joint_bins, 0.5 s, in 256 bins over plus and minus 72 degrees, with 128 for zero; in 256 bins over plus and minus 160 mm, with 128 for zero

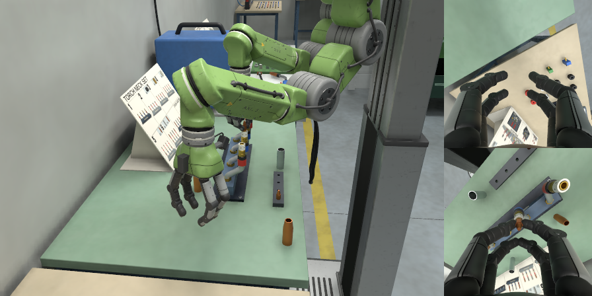R joints -40 -27 52 89 116 152 105, 329 8 185, 0 0 -100, 63 78 0, 5, tips 18 -8 147, 18 13 146, -18 6 145, -18 -5 145. L joints 44 -16 58 71 126 139 52, 370 485 201, 4 7 -100, -86 50 0, 34, tips 18 25 147, 18 -25 146, -18 -25 146, -18 25 146. Torso joints 845. Base. Camera 230 1089 652, 13 -88 -45, -99 -13 -3

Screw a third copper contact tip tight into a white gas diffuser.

128 126 127 132 126 130 176 1 128 127 128 128 128 128 128 128 128 128 128 128 128 128 128 128 128 128 128 69 128 128 128 128 128 128 128 128 128 128 128 128 128 128 128 128
